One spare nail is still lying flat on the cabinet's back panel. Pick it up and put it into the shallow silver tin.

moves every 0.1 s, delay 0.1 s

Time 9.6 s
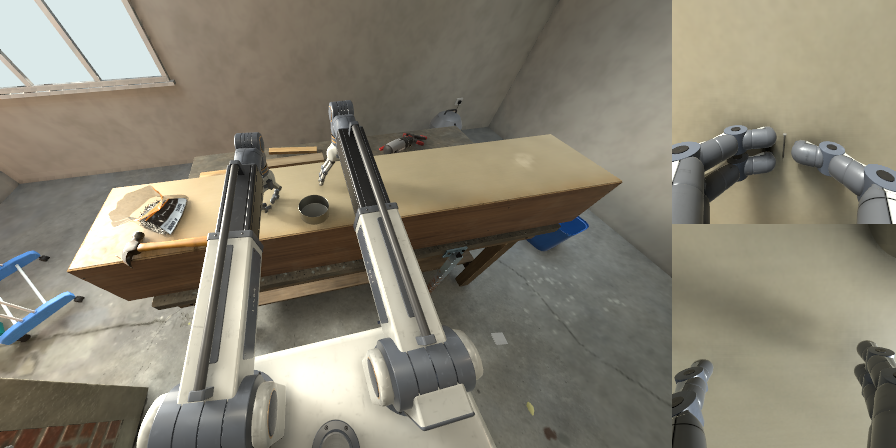C552 R501639418500600500402500479126t500425646i512574647m488574647e506582394 L438646389500600500552500585012t500515629i512486630m488486630e441590364

Li500505500
Lt500496500i500505500m500505500
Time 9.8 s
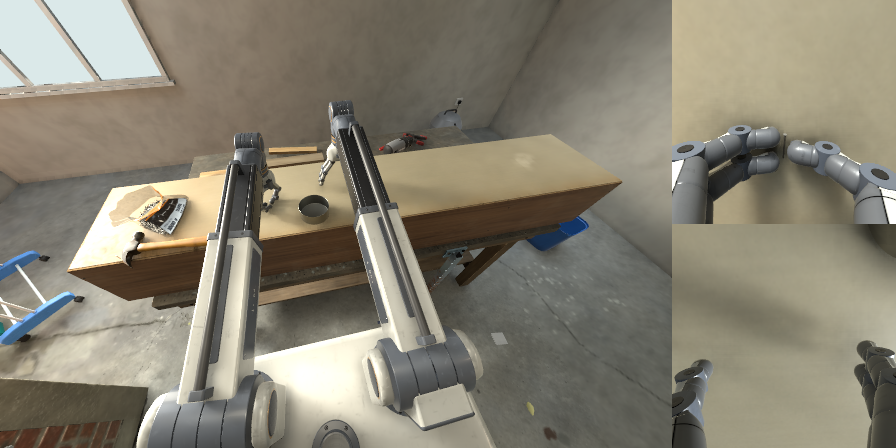C552 R501638418500600500402500479126t500425646i512574647m488574647e506582394 L438646389500600500552500585004t500511629i512490630m488490630e441590364

L501500499i500505500m500505500
Lt500497500i500505500
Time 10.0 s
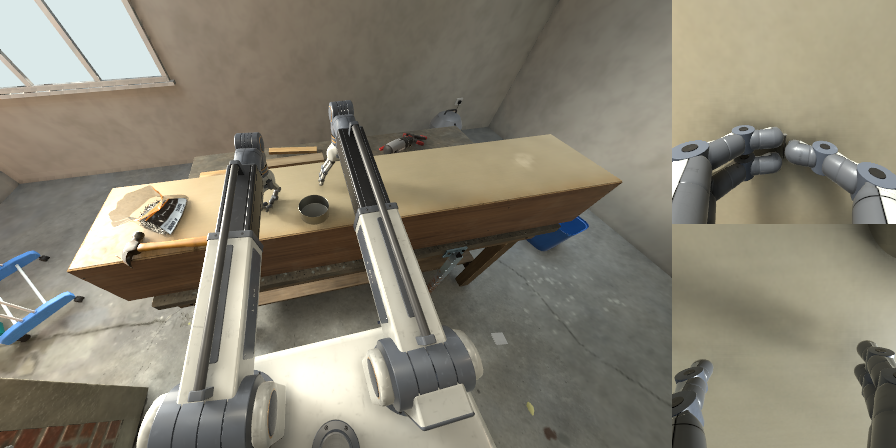C552 R501638418500600500402500479126t500425646i512574647m488574647e506582394 L438646389500600500552500585000t500509629i512492630m488492630e441590364

Lt500501500i500500501m500500501
Lt500499499i500501499m500501499
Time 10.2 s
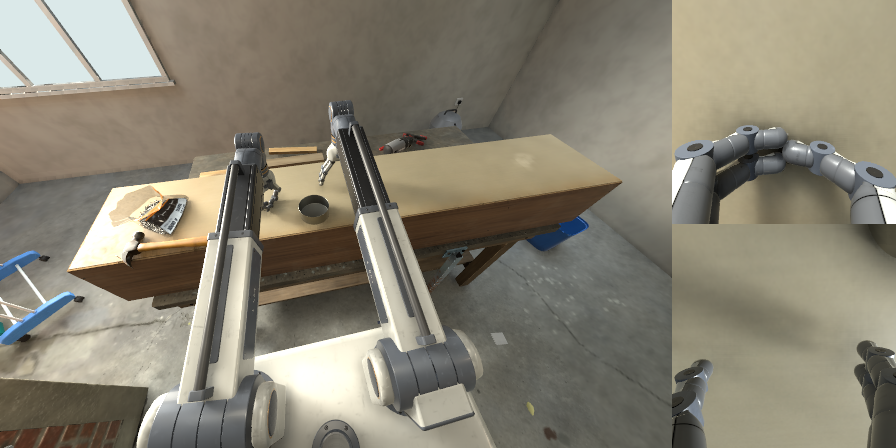C552 R501638418500600500402500479126t500425646i512574647m488574647e506582394 L438646389500600500552500585000t500508629i512495630m488494630e441590364

Lt500498499i500502499m500502499
L500499499t500497499
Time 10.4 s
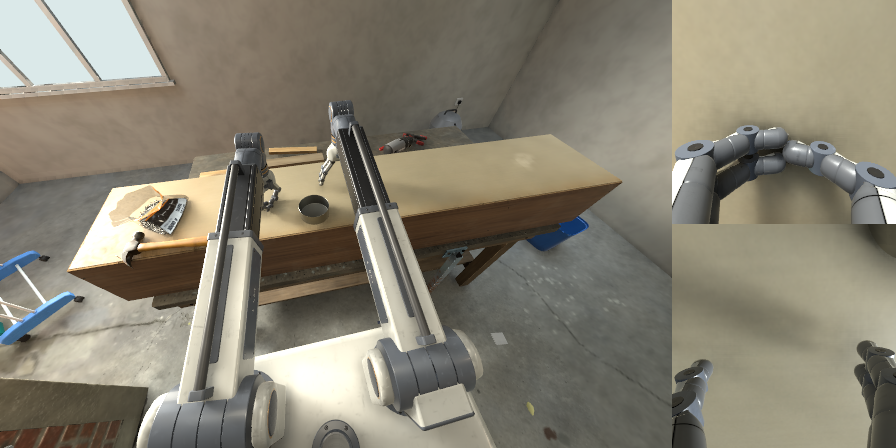C552 R501639418500600500402500479126t500425646i512574647m488574647e506582394 L438646389500600500552500585000t500508629i512495630m488495630e441590364

hold
hold
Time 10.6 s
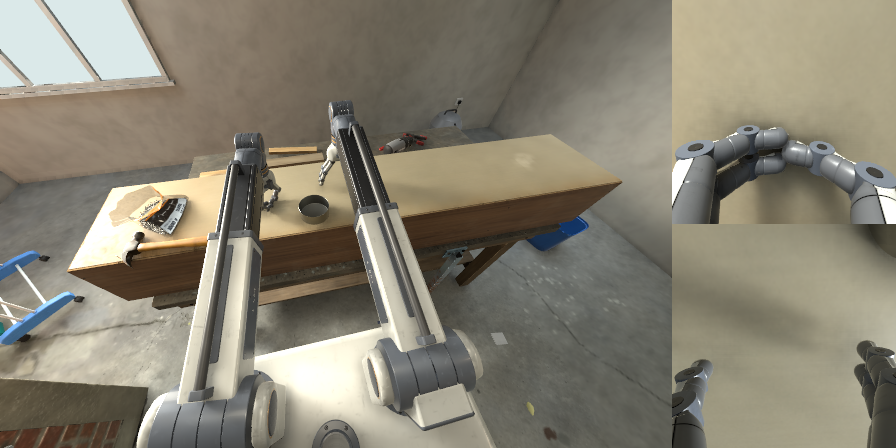C552 R501639418500600500402500479126t500425646i512574647m488574647e506582394 L438646389500600500552500585000t500507629i512495630m488495630e441590364

L500495498m500502499
L500492498
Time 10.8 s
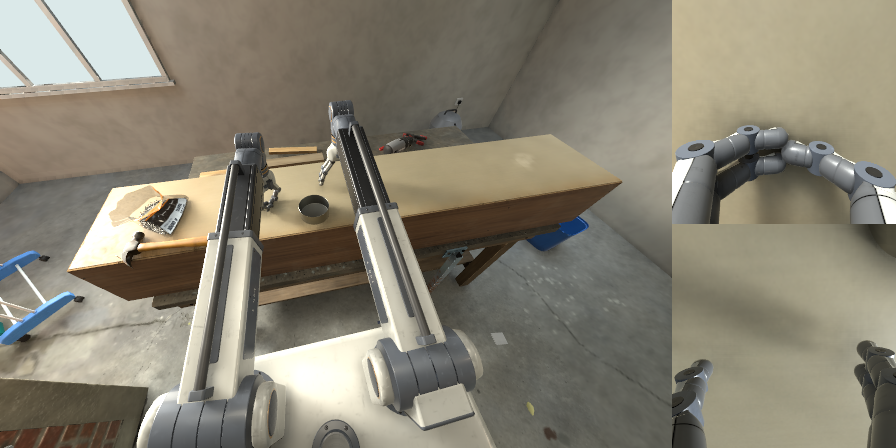C552 R501638418500600500402500479126t500425646i512574647m488574647e506582394 L438646389500600500552500585000t500507629i512495630m488495630e441590364

L500490499
L500489499
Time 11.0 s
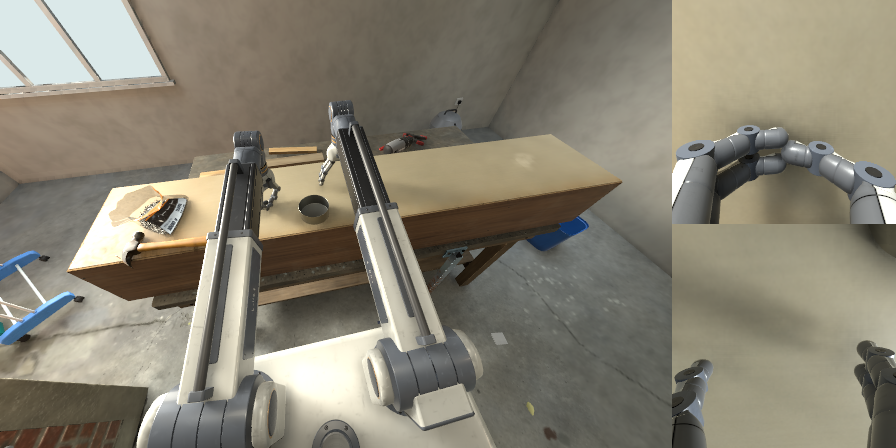C552 R501638418500600500402500479126t500425646i512574647m488574647e506582394 L438645389500600500552500585000t500507629i512495630m488495630e441588364

L500489499
L500489499
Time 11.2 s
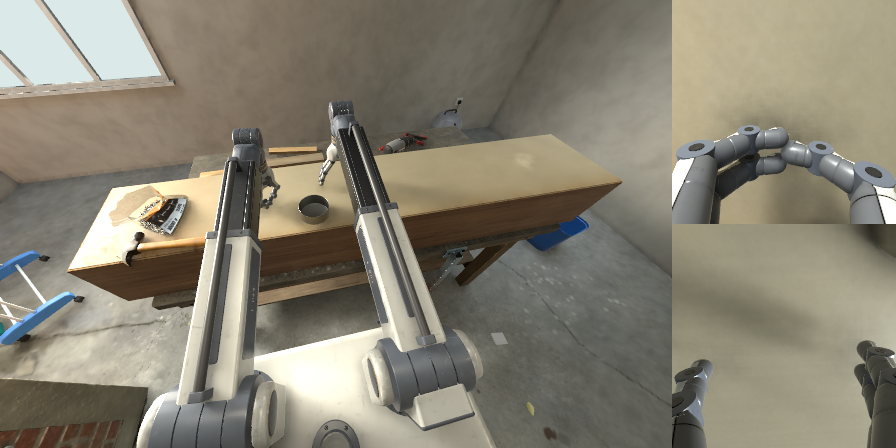C552 R501638418500600500402500479126t500425646i512574647m488574647e506582394 L438643389500600500552500585000t500506629i512495630m488495630e441587364

L500489499
L500489499
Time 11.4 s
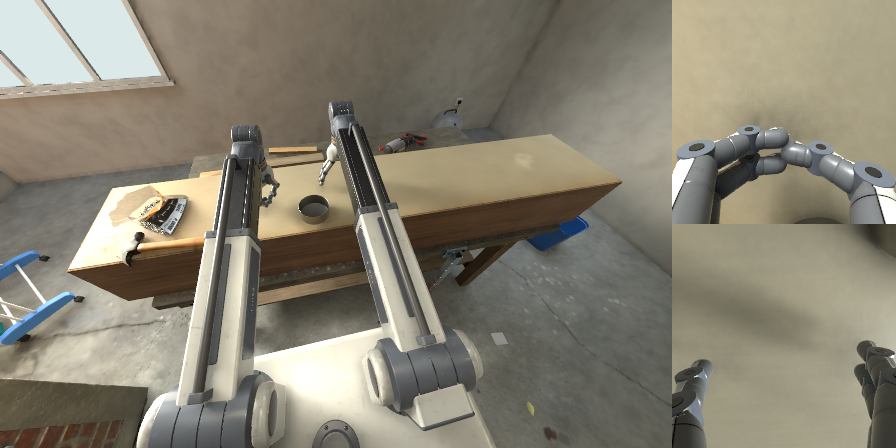C552 R501638418500600500402500479126t500425646i512574647m488574647e506582394 L438640389500600500552500585000t500506629i512495630m488495630e441585364

L500489499i500502499m500502499
L500490499
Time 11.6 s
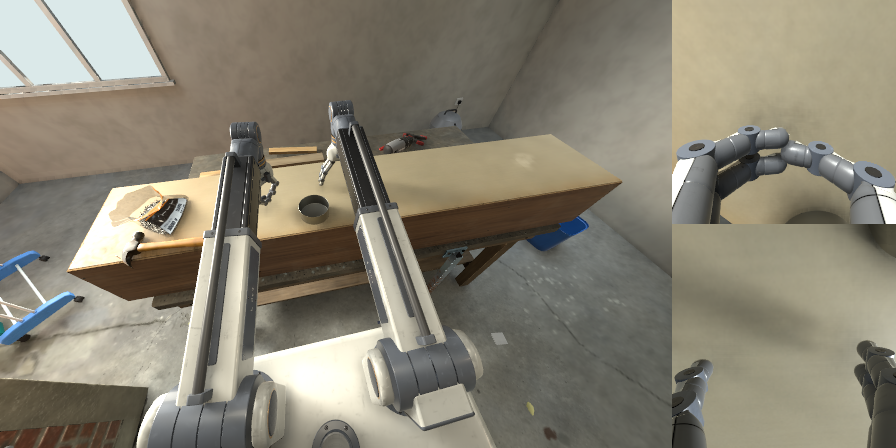C552 R501639418500600500402500479126t500425646i512574647m488574647e506582394 L438638389500600500552500585000t500506629i512496630m488495630e441583364

L500493499
Lt500498499
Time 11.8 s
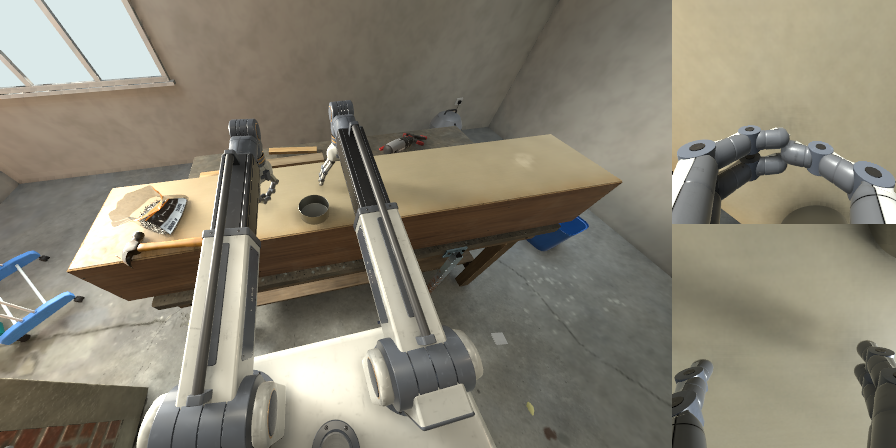C552 R501639418500600500402500479126t500425646i512574647m488574647e506582394 L438637389500600500552500585000t500506629i512496630m488496630e441582364

hold
hold
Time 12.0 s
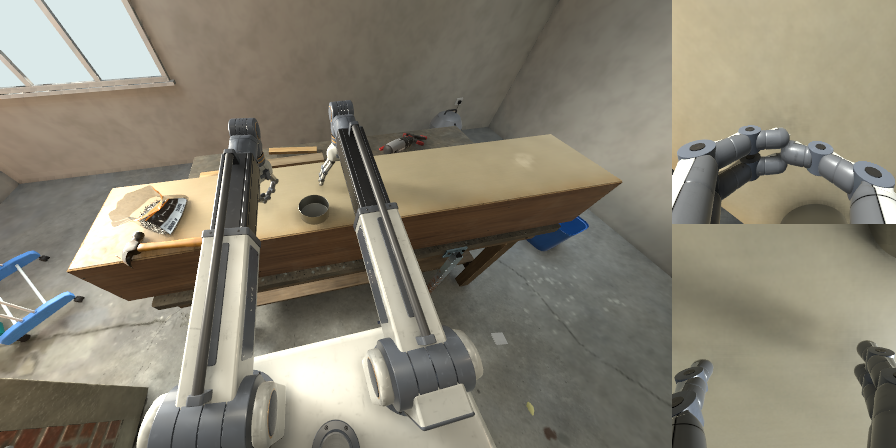C552 R501639418500600500402500479126t500425646i512574647m488574647e506582394 L438637389500600500552500585000t500506629i512496630m488496630e441581364

L501497498
L501496498
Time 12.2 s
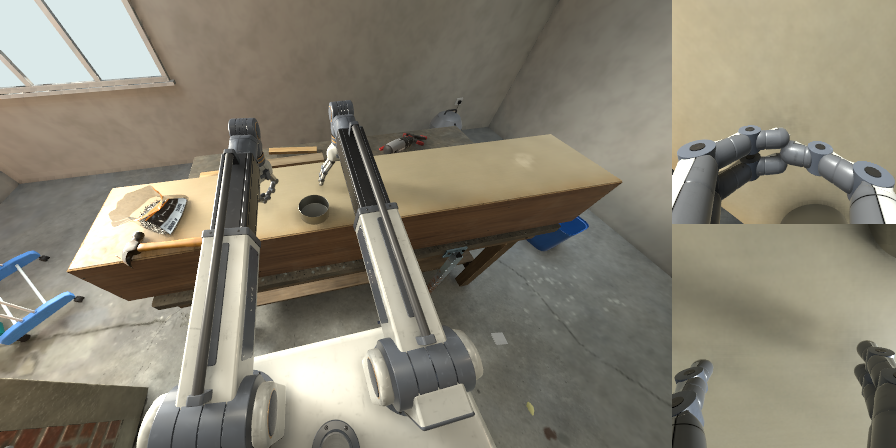C552 R501639418500600500402500479126t500425646i512574647m488574647e506582394 L438637389500600500552500585000t500506628i512496630m488496630e441581364

L502493498
L505491498
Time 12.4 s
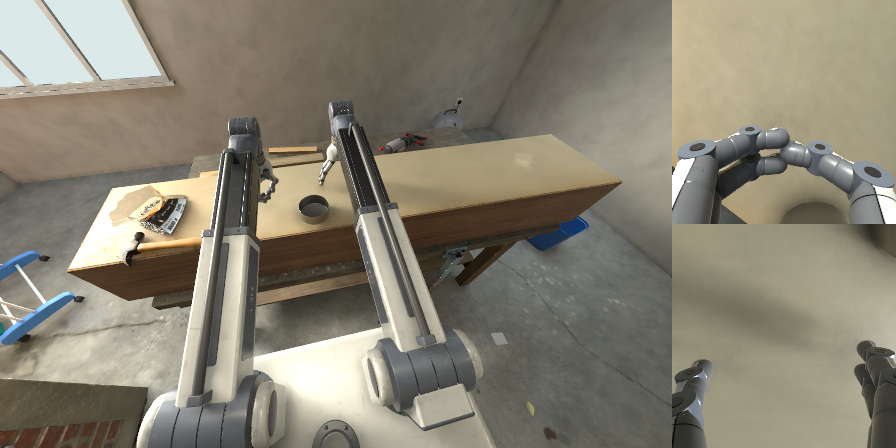C552 R501639418500600500402500479126t500425646i512574647m488574647e506582394 L438636389500600500552500585000t500506628i512496630m488496630e441581364

L510489496
L515488495
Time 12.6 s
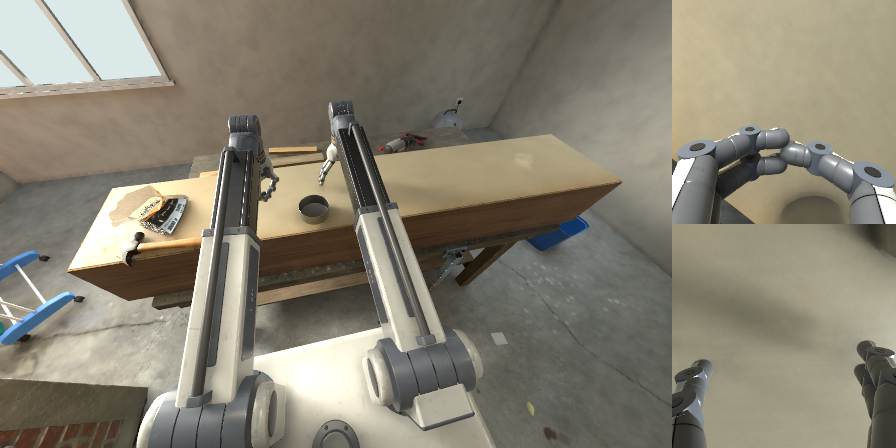C552 R501639418500600500402500479126t500425646i512574647m488574647e506582394 L440634389500600500552500585000t500506628i512496630m488496630e442579364

L522488492
L529489490
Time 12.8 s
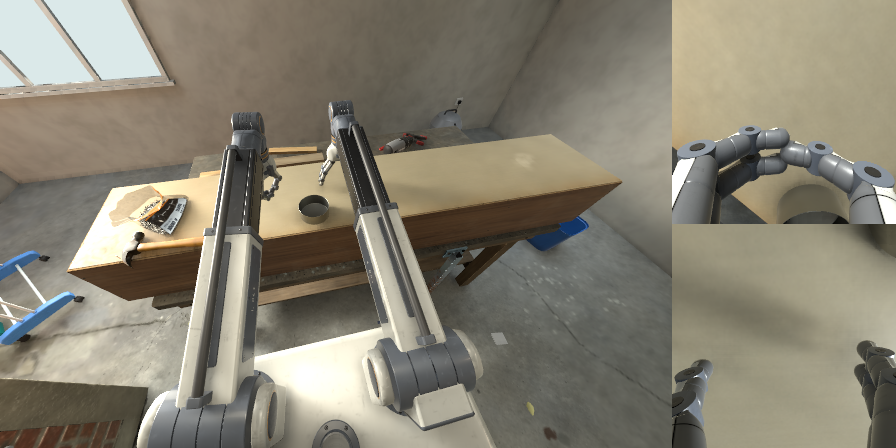C552 R501639418500600500402500479126t500425646i512574647m488574647e506582394 L443632388500600501552500585000t500506628i512496630m488496630e444578363

L536491489
L541493489
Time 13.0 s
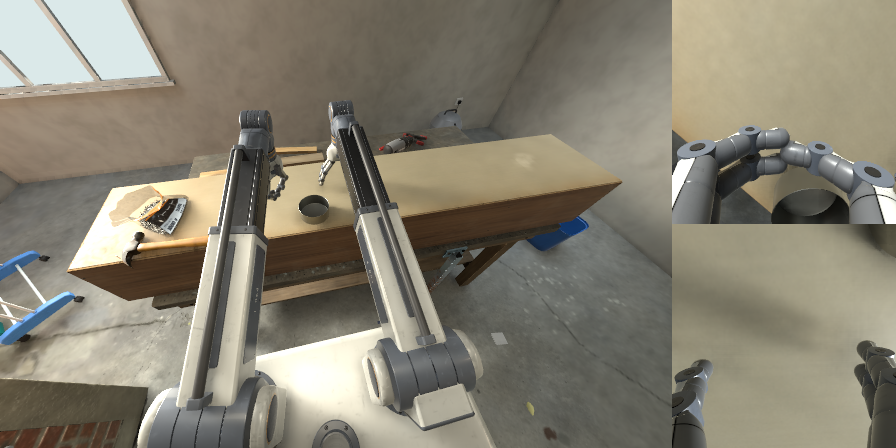C552 R501639418500600500402500479126t500425646i512574647m488574647e506582394 L450630386499600501552500585000t500506628i512496630m488496630e449576362

L543495488
L543498488
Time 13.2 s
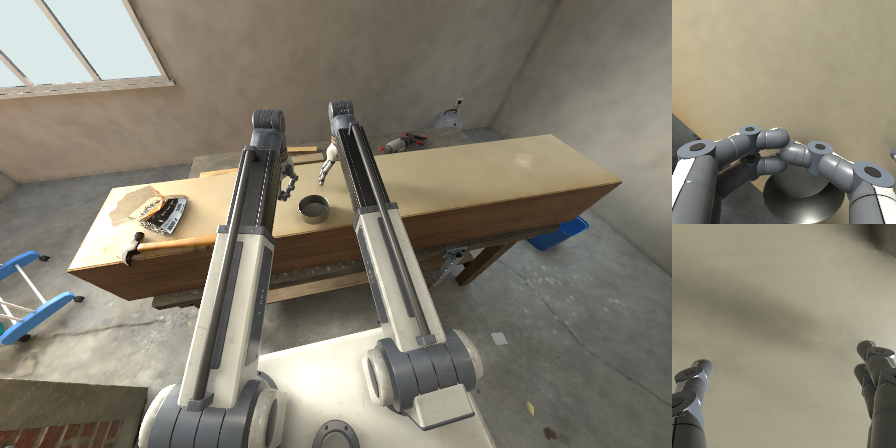C552 R501639418500600500402500479126t500425646i512574647m488574647e506582394 L459629384499600501552500585000t500506628i512496630m488496630e456575360

L539500489
L534502490
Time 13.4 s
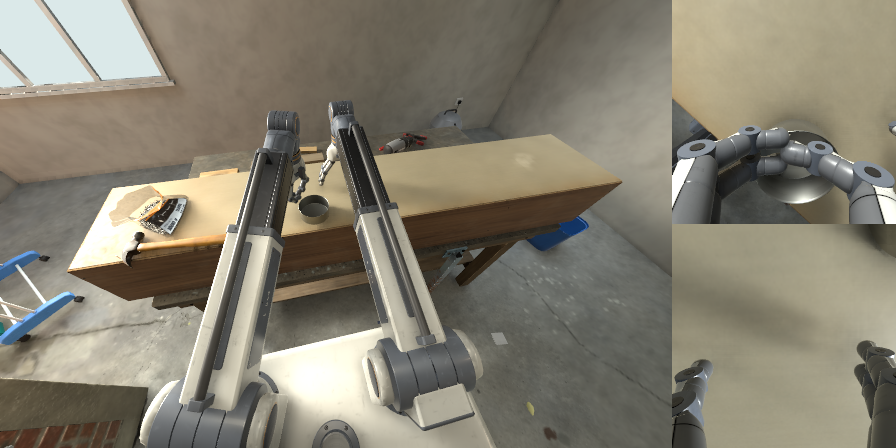C552 R501639418500600500402500479126t500425646i512574647m488574647e506582394 L468629381499600501552500585000t500506628i512496630m488496630e464575358

L526504492
L518505494
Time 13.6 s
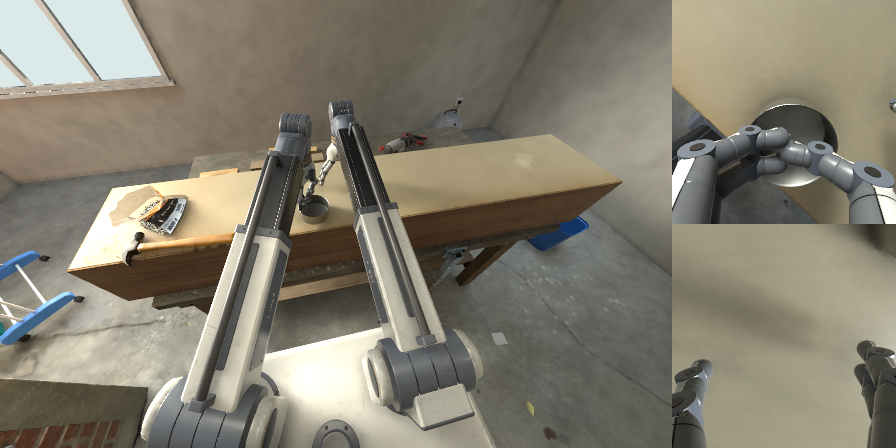C552 R501638418500600500402500479126t500425646i512574647m488574647e506582394 L476630379499600501552500585000t500506628i512496630m488496630e472576355

R500498499 L511504496
L507504497500500499500
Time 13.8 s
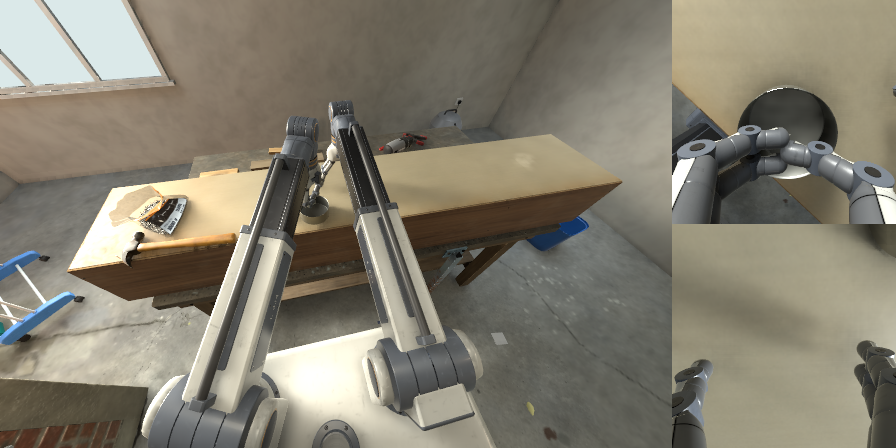C552 R501639418500600500402500479126t500425646i512574647m488574647e506582394 L478631379499600500552500585000t500506628i512496630m488496630e473577355

L503503498
L500502499
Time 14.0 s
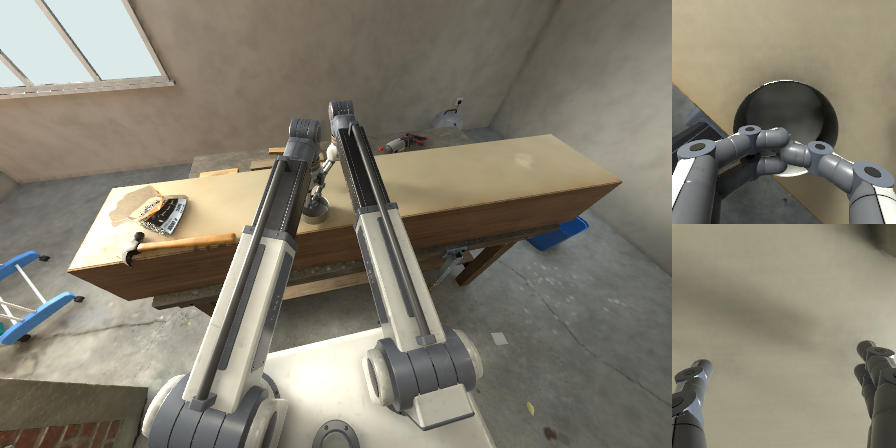C552 R501638418500600500402500479126t500425646i512574647m488574647e506582394 L479632379500600500552500585000t500506628i512496630m488496630e474577355

hold
hold
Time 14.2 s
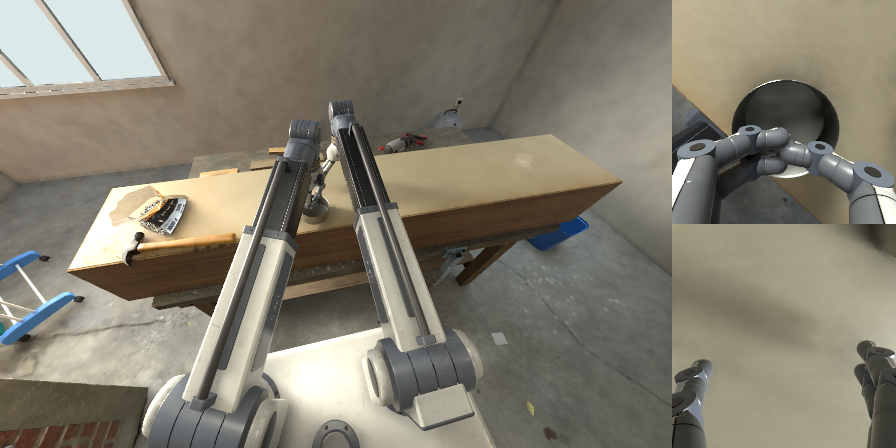C552 R501638418500600500402500479126t500425646i512574647m488574647e506582394 L479632379500600500552500585000t500506628i512496630m488496630e474578355

hold
L500499499
L500500499
L499502499
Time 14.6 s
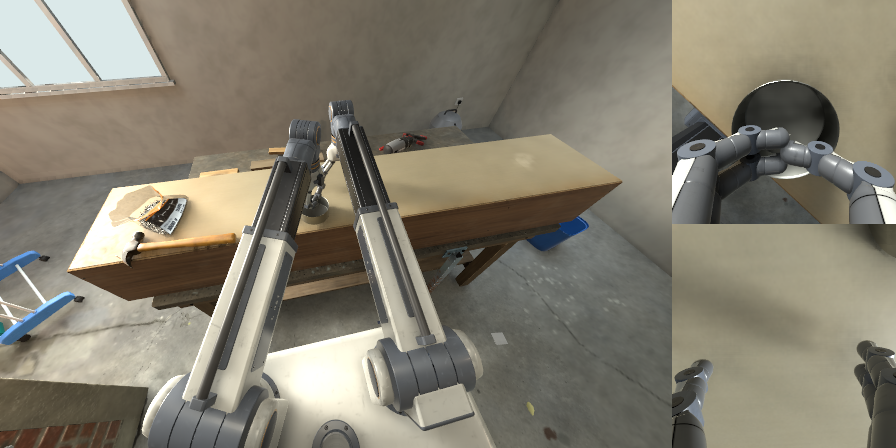C552 R501638418500600500402500479126t500425646i512574647m488574647e506582394 L479632379500600500552500585000t500506628i512496630m488496630e474578355

L499504499
L499505499
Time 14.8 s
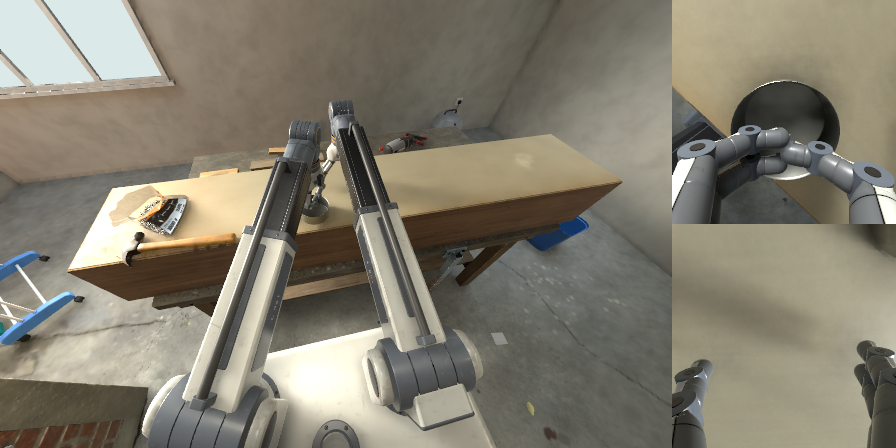C552 R501638418500600500402500479126t500425646i512574647m488574647e506582394 L479633379500600500552500585000t500506628i512496630m488496630e474579355

L499504499
L499504499
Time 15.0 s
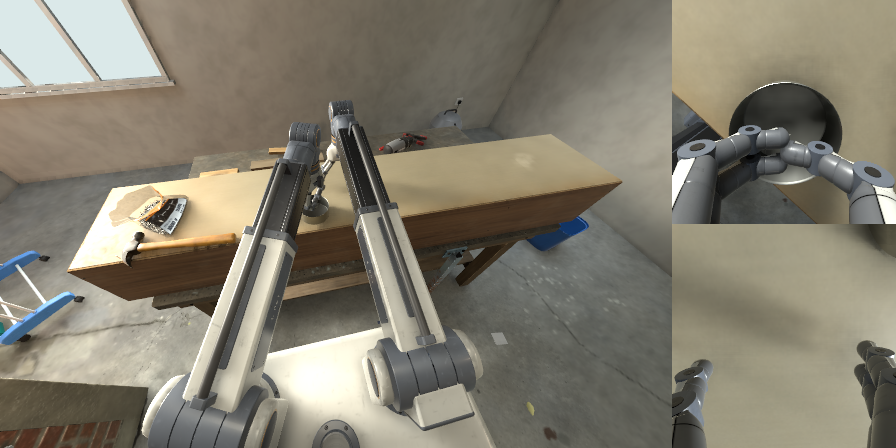C552 R501638418500600500402500479126t500425646i512574647m488574647e506582394 L479634379500600500552500585000t500506628i512496630m488496630e474580355

L499504500
L498504500
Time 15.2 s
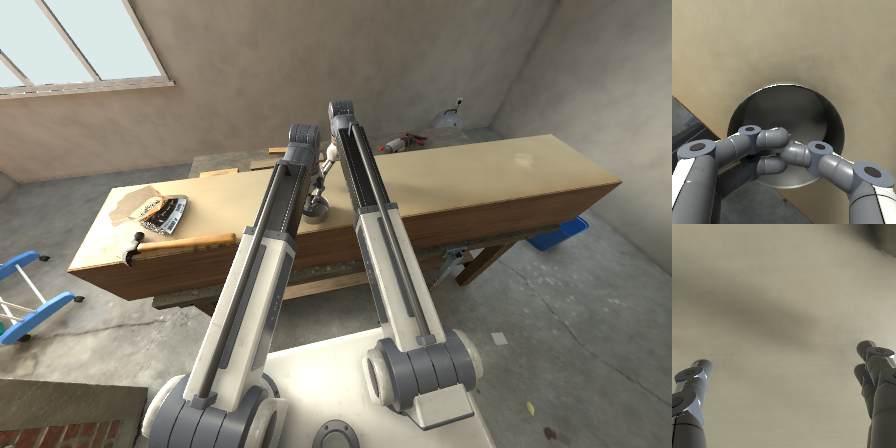C552 R501638418500600500402500479126t500425646i512574647m488574647e506582394 L479635379500600500552500585000t500506628i512496630m488496630e474581355

L498505500
L499505499
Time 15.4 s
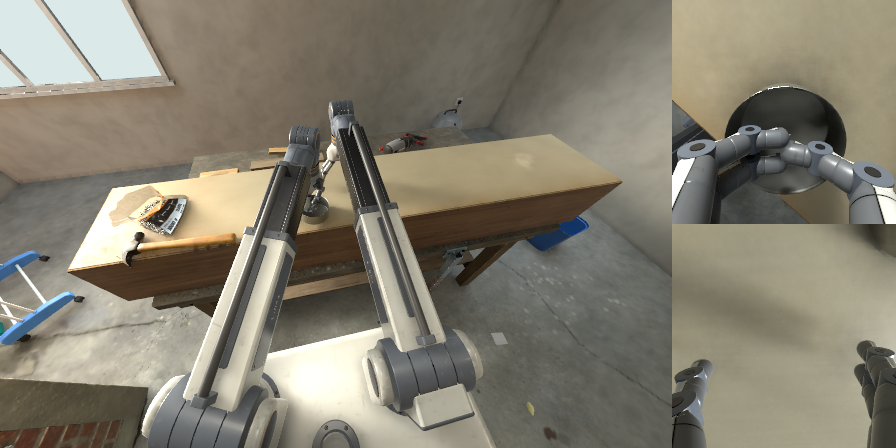C552 R501638418500600500402500479126t500425646i512574647m488574647e506582394 L478637379500600500552500585000t500506628i512496630m488496630e473582355

L499503499
L499501499
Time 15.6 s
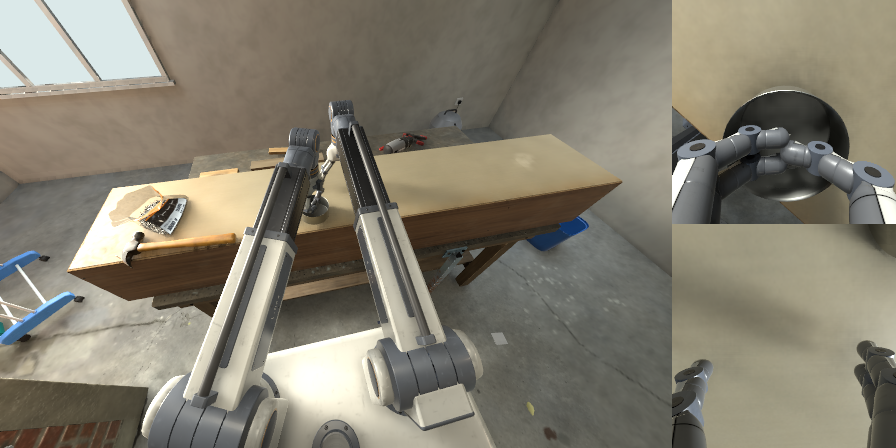C552 R501638418500600500402500479126t500425646i512574647m488574647e506582394 L478638379500600500552500585000t500506628i512496630m488496630e473583355

L500500499
hold
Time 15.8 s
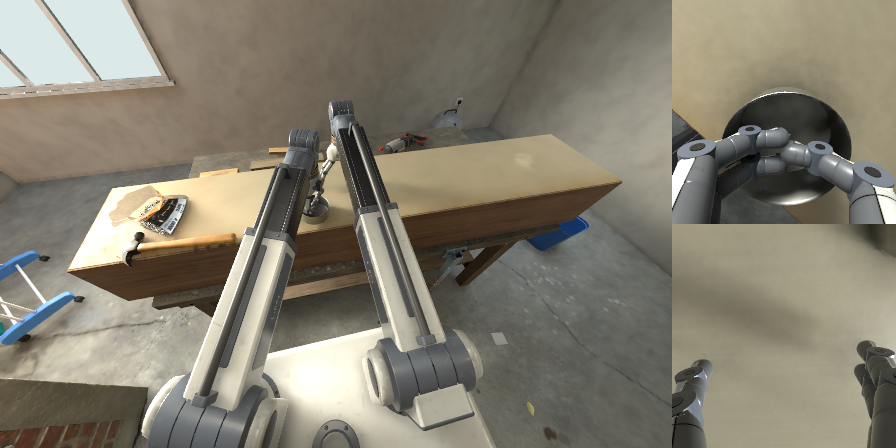C552 R501638418500600500402500479126t500425646i512574647m488574647e506582394 L478639379500600500552500585000t500506628i512496630m488496630e473583355

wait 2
Lt500499500i500501500m500501500
Lt500503500i500497500m500497500
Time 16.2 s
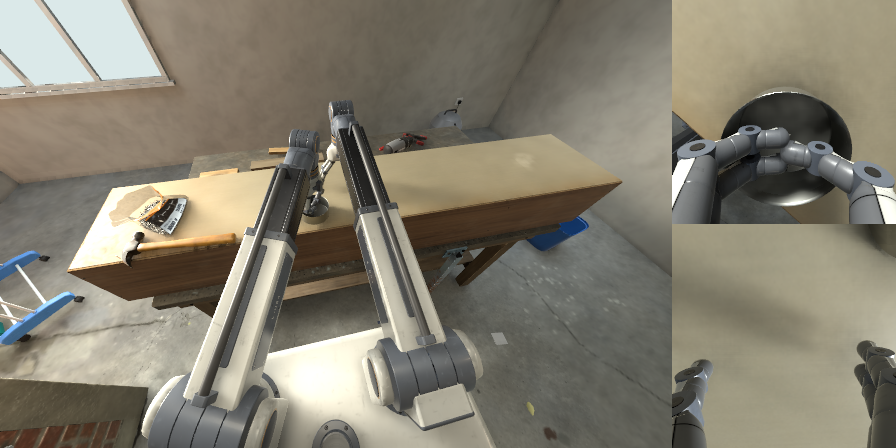C552 R501638418500600500402500479126t500425646i512574647m488574647e506582394 L478639379500600500552500585000t500506628i512496630m488496630e473584355

Lt500506501i500494501m500494501
Lt500506501i500493501m500493501
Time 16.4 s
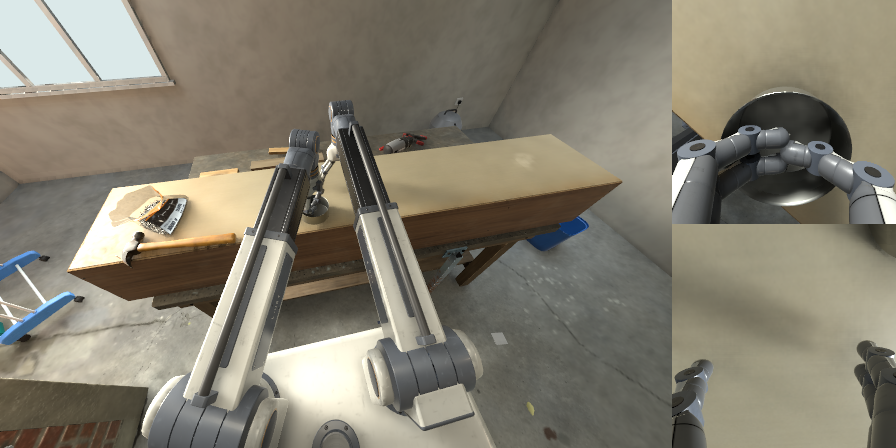C552 R501638418500600500402500479126t500425646i512574647m488574647e506582394 L478639379500600500552500585000t500506629i512496630m488495630e473584355

hold
hold
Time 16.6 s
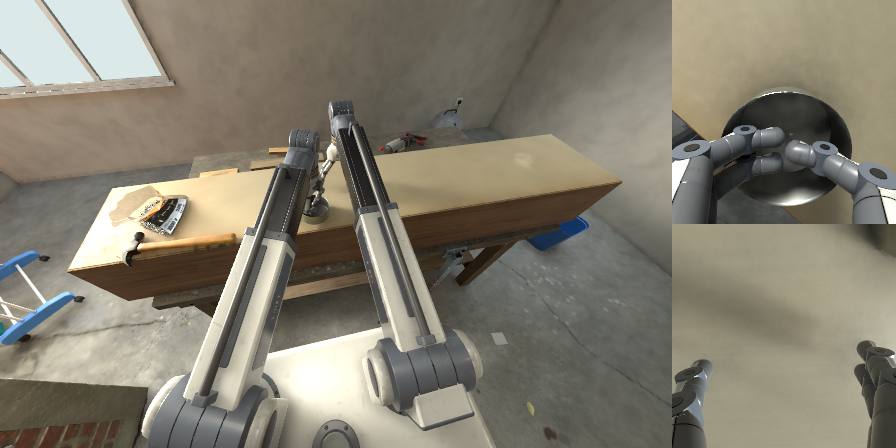C552 R501638418500600500402500479126t500425646i512574647m488574647e506582394 L478639379500600500552500585002t500511629i512491630m488491630e473584355

hold
hold
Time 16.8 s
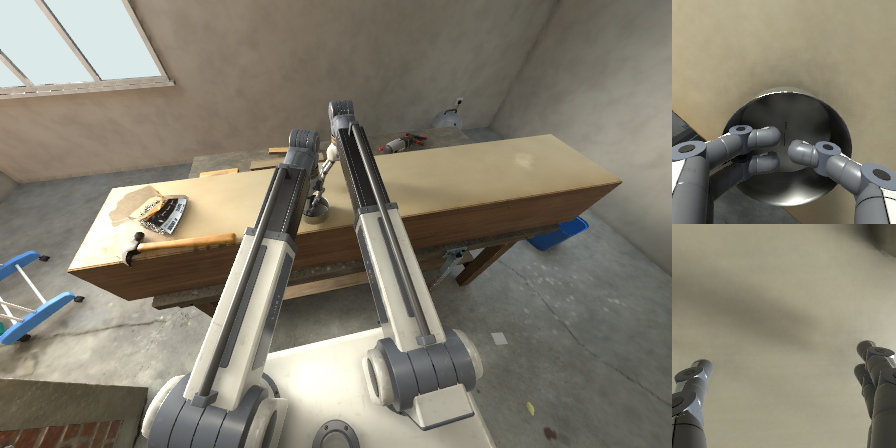C552 R501638418500600500402500479126t500425646i512574647m488574647e506582394 L478639379500600500552500585006t500512630i512489631m488489631e473583355

hold
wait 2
L500495498
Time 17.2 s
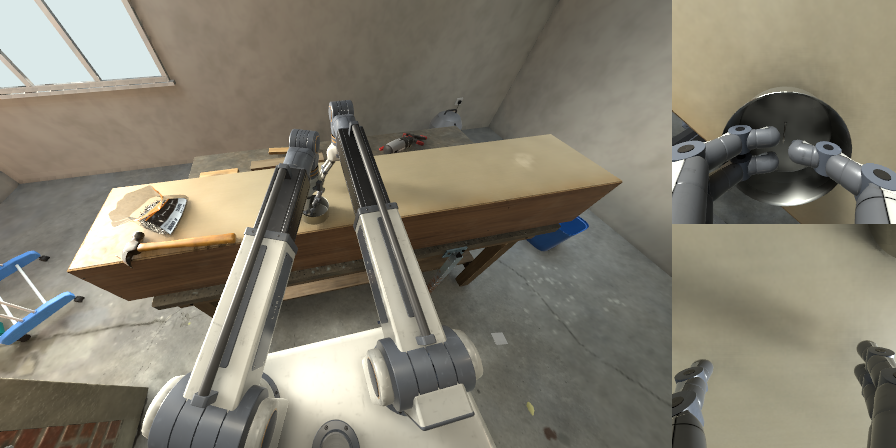C552 R501638418500600500402500479126t500425646i512574647m488574647e506582394 L478639379500600500552500585007t500512630i512489631m488489631e473583355

L500490498
L500485499
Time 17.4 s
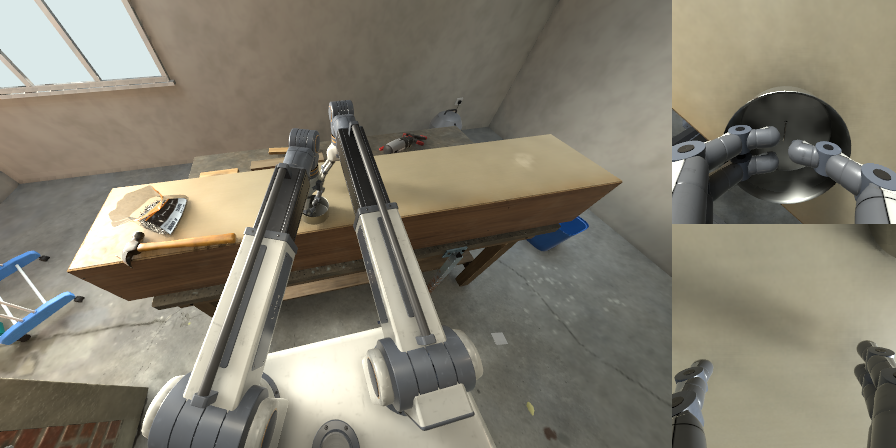C552 R501638418500600500402500479126t500425646i512574647m488574647e506582394 L478638379500600500552500585007t500512630i512489631m488489631e473583355

L500482500
L500479500
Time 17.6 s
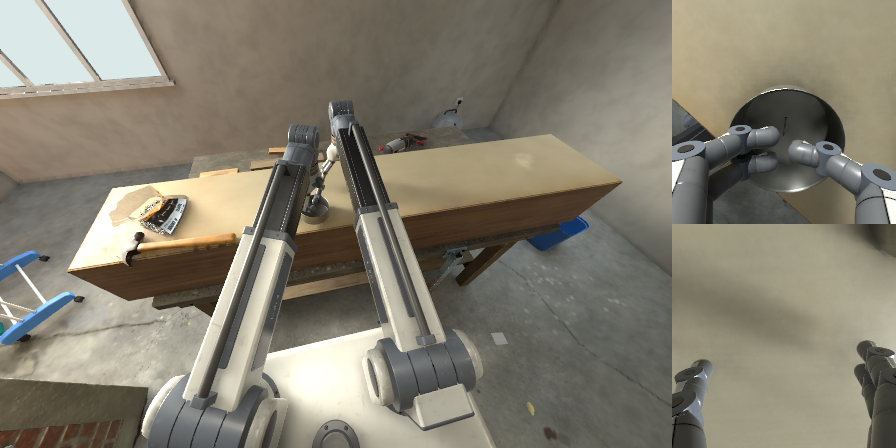C552 R501638418500600500402500479126t500425646i512574647m488574647e506582394 L478635379500600500552500585007t500512630i512489631m488489631e473581355

L501479499
L501486499
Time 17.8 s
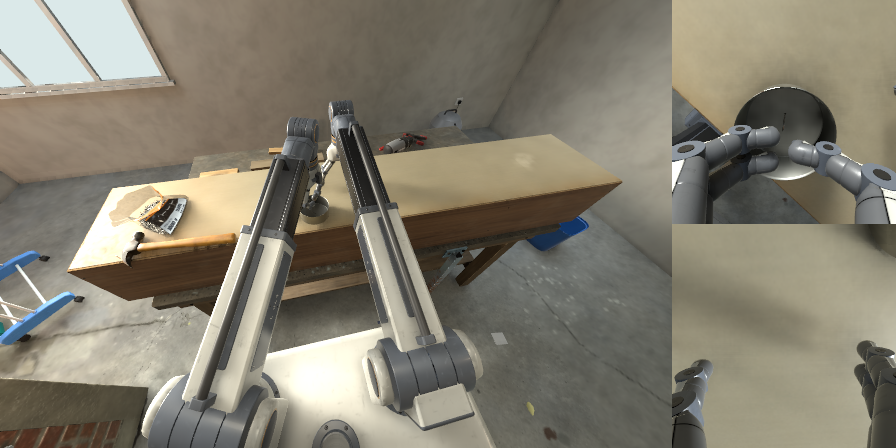C552 R501638418500600500402500479126t500425646i512574647m488574647e506582394 L478630380500600500552500585007t500512630i512489631m488489631e473577355

hold
hold
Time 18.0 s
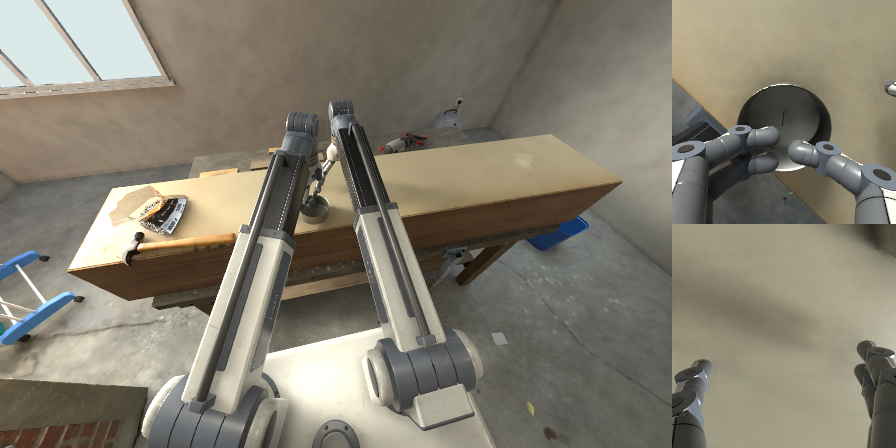C552 R501638418500600500402500479126t500425646i512574647m488574647e506582394 L478628380500600500552500585007t500512630i512489631m488489631e474575356

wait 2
L499497499t500504500i500497500m500497500
L497495499t500512501i500488500m500488500
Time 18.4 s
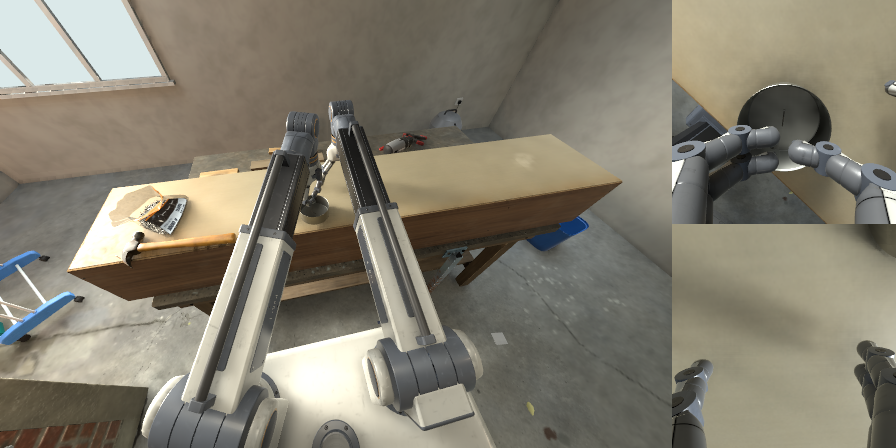C552 R501638418500600500402500479126t500425646i512574647m488574647e506582394 L478628380500600500552500585007t500512630i512489631m488489631e473575356

L494493499t500519501i500481500m500481500
L490492499t500521506i500475510m500475510
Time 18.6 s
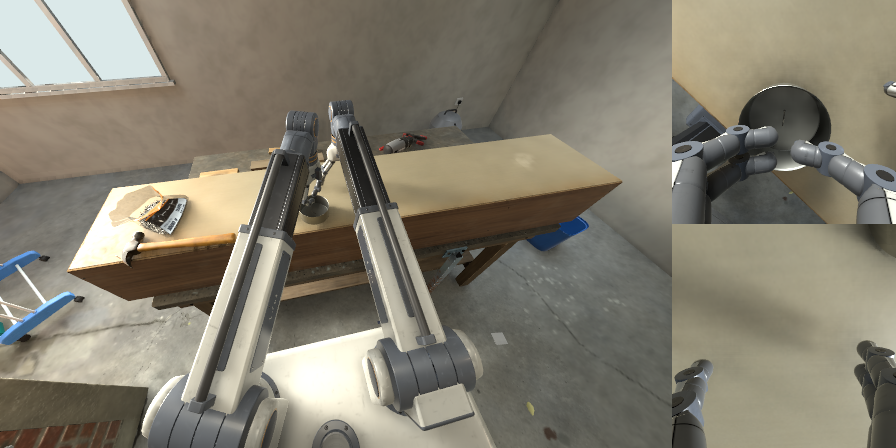C552 R501638418500600500402500479126t500425646i512574647m488574647e506582394 L478627380500600500552500585014t500516630i512485631m488485631e473574356

L482491499t500522514i500473516m500473516
L474490499t500528514i500472513m500472513
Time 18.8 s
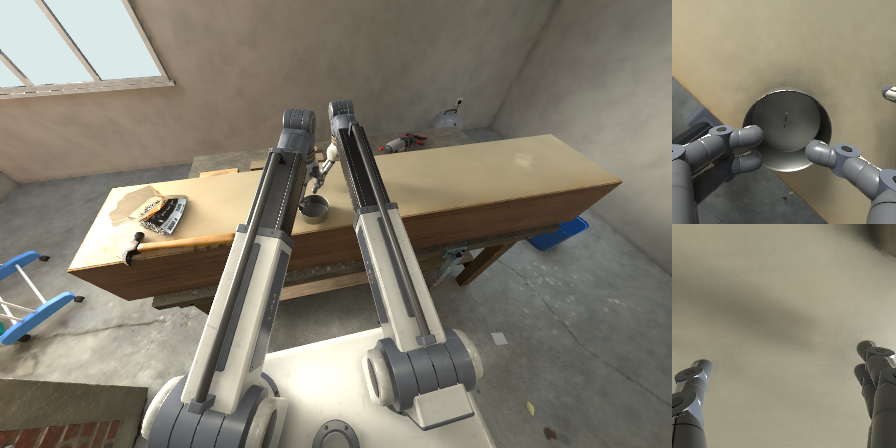C552 R501638418500600500402500479126t500425646i512574647m488574647e506582394 L476626380500600500552500585041t500530632i512471634m488471634e471573356

L464490500t500527509i500477506m500478506
L456490502t500529502i500474501m500474501
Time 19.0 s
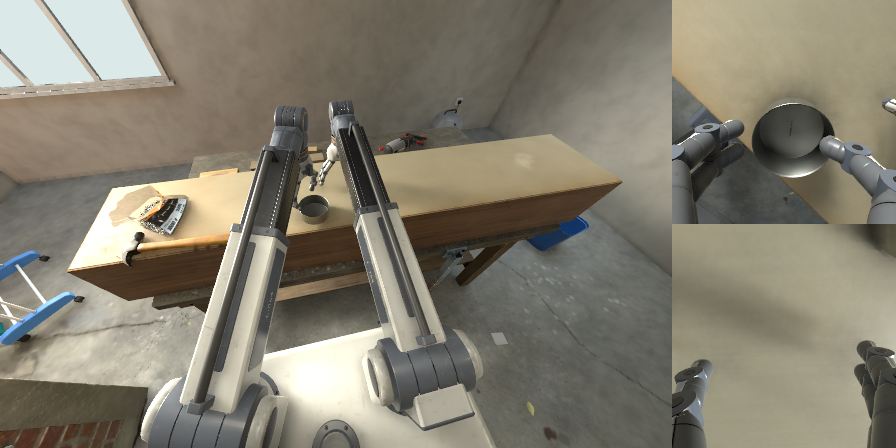C552 R501638418500600500402500479126t500425646i512574647m488574647e506582394 L470624380500600500552499585076t500545643i512452646m488452645e467571356

L451491503t500517501m500482500
L450493503i500488499m500488499
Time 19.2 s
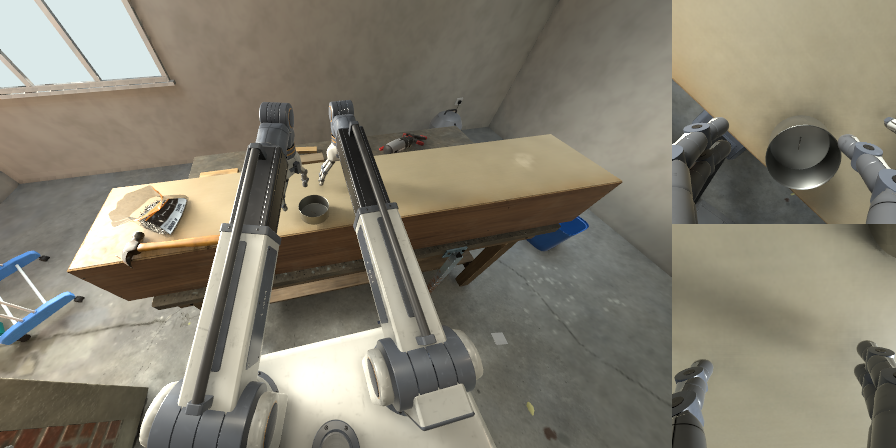C552 R501638418500600500402500479126t500425646i512574647m488574647e506582394 L461622380500600500552499585108t500563646i512438647m488438647e459570356

L454495502t500504500m500496500
L461496502t500503499i500499500
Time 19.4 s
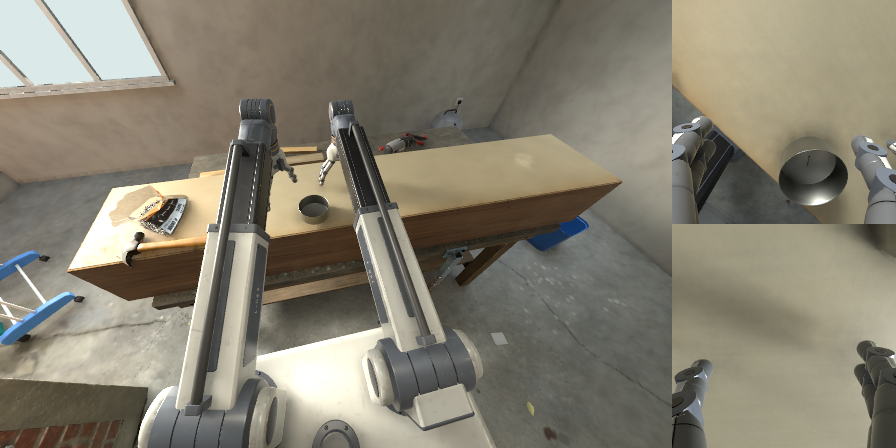C552 R501638418500600500402500479126t500425646i512574647m488574647e506582394 L451621381501600500552499585126t500572646i512427647m488428647e450569357

L469497502
L477498501
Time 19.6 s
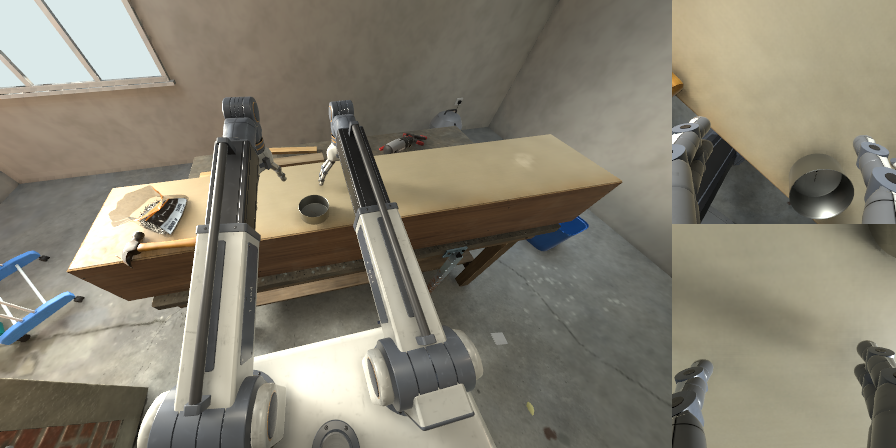C552 R501638418500600500402500479126t500425646i512574647m488574647e506582394 L442620382501600500552499585126t500574646i512426646m488425646e443568358

L486499500
L492499499
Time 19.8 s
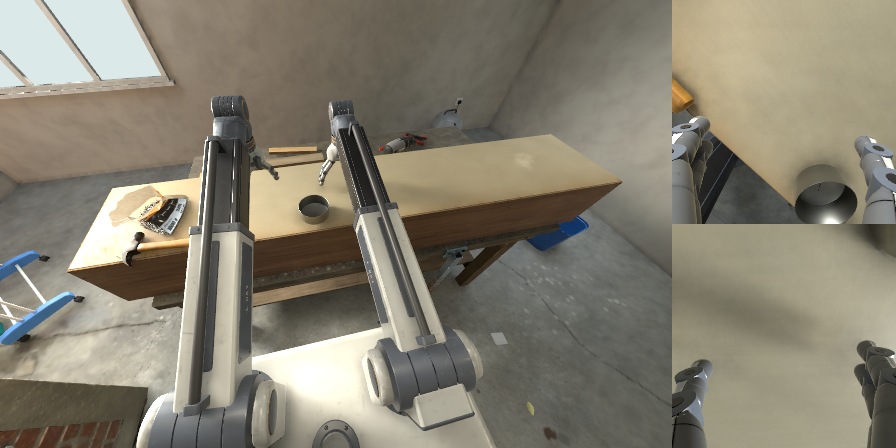C552 R501638418500600500402500479126t500425646i512574647m488574647e506582394 L437620382501600500552499585126t500575645i512426646m488426647e439568358

hold
L499498499
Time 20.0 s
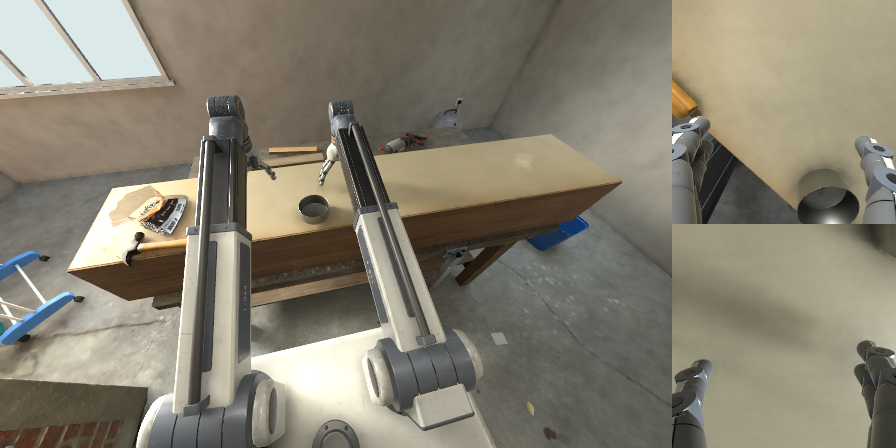C552 R501638418500600500402500479126t500425646i512574647m488574647e506582394 L435620382500600500552500585126t500575645i512426646m488426647e437568359

hold
hold
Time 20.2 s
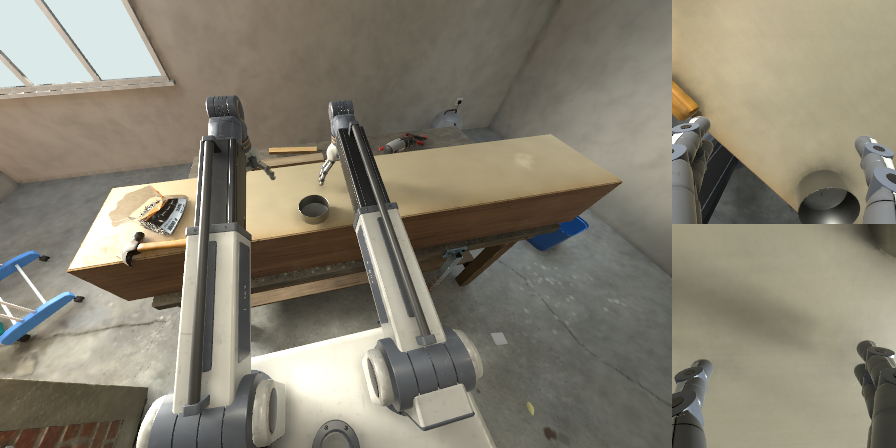C552 R501638418500600500402500479126t500425646i512574647m488574647e506582394 L434620382500600500552500585126t500575645i512426646m488426647e437568359

hold
hold
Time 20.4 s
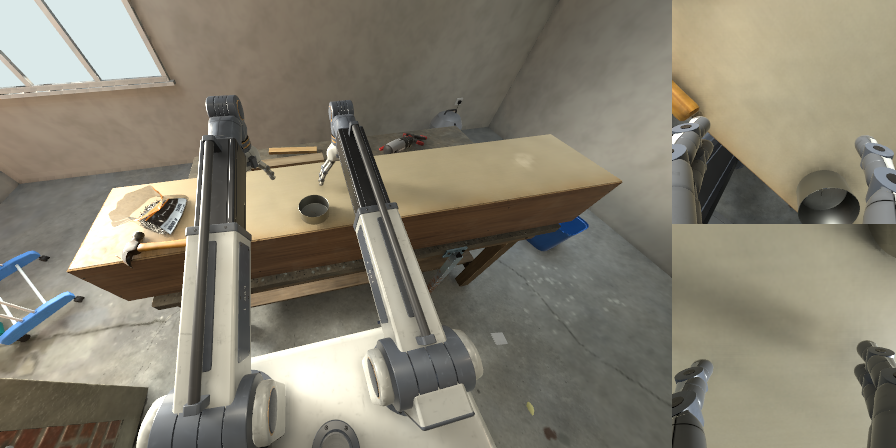C552 R501638418500600500402500479126t500425646i512574647m488574647e506582394 L434620382500600500552500585126t500575645i512426646m488426647e437568359

hold
hold
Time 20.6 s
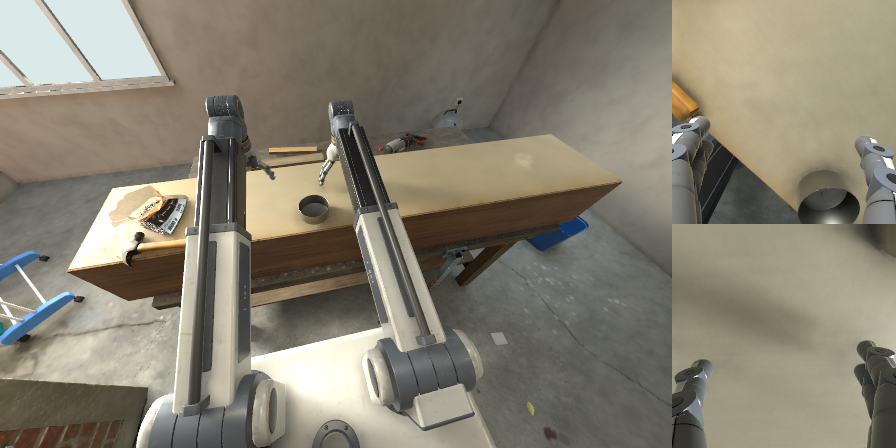C552 R501638418500600500402500479126t500425646i512574647m488574647e506582394 L434620382500600500552500585126t500575645i512426646m488426647e437568359

hold
hold
